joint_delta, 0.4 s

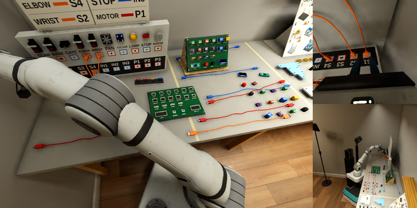R joints -87 47 52 -36 64 69, 223 754 101, 54 29 -79, -48 88 0, 25. Torso joints 278. Base. Head 21 56. Camera -10 176 498, 52 20 -83, 36 -93 0

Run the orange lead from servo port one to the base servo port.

R460453506477649642500 B500500500 E500500
